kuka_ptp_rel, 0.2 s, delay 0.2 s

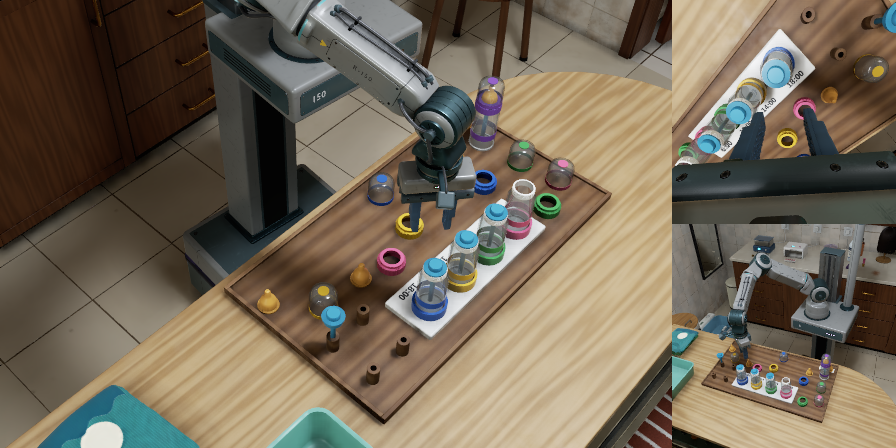R joints -122 -56 -115 89 -53 70 51, 594 -187 213, 0 1 -100, -56 -83 -1, 41. Torso joints 584. Base. Camera 1181 -906 1260, -49 43 -76, 65 76 1

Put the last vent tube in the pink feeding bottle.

PTP_REL {A1 2.04, A2 -2.41, A3 -1.08, A4 -3.72, A5 -1.02, A6 0.49, A7 -5.14}
